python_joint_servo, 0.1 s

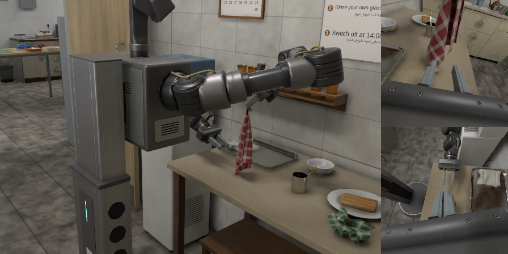R joints 111 47 -104 113 -41 35 65, 471 -134 325, -13 70 -70, 95 29 11, 1. L joints 57 36 -85 105 -21 10 54, 462 -8 113, 1 -94 -34, -100 -1 0, 34. Torso joints 703. Base. Camera -636 -1086 689, 61 73 -31, 77 -64 2
right.servo_j([1.945, 0.826, -1.820, 1.974, -0.716, 0.613, 1.128])
right.gripper.move(0.001)
left.servo_j([0.990, 0.635, -1.479, 1.827, -0.375, 0.177, 0.935])
left.gripper.move(0.034)
torso.move(0.703)
base.move(0.000, 0.000, 0.000)

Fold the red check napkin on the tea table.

right.servo_j([1.941, 0.838, -1.802, 2.004, -0.713, 0.536, 1.221])
right.gripper.move(0.000)
left.servo_j([0.976, 0.642, -1.472, 1.856, -0.358, 0.128, 0.949])
